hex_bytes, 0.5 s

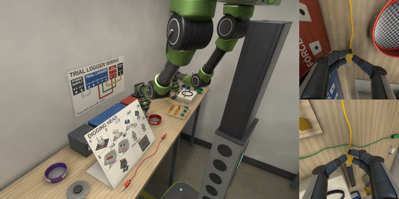R 222 696 1389, -19 94 27, -78 -31 54, 8, tips 0 -13 144, 12 12 146, -12 13 146. L -42 728 1072, -20 98 5, 74 18 -64, 9, tips 0 14 144, 12 -12 146, -12 -12 146. Base. Camera 766, 2 47 88, 100 -4 0

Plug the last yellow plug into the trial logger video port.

84F9067B16B76AB3CEFFF8008008008008008008008008008127AD608A469E99F9FFF800800800800800800800800800800800800
